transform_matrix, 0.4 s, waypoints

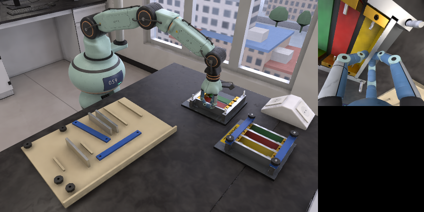R 671 119 49, 0 4 -100, -1 -100 -4, 4, tips 0 -15 146, 7 5 144, -4 5 145. Base. Camera 1128 -770 733, -54 61 -58, 75 66 0
matrix: 1.000 -0.008 -0.002 0.671 -0.008 -0.999 0.040 0.119 -0.002 -0.040 -0.999 0.049; gripper: 0.004; thumb: 0.000 -0.015 0.146; index: 0.007 0.005 0.144; middle: -0.004 0.005 0.145
base: 0.000 0.000 0.000

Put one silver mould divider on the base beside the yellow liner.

matrix: 1.000 -0.008 -0.002 0.672 -0.008 -0.999 0.041 0.119 -0.002 -0.041 -0.999 0.047; gripper: 0.000; thumb: 0.000 -0.008 0.143; index: 0.000 0.001 0.140; middle: 0.004 0.001 0.140
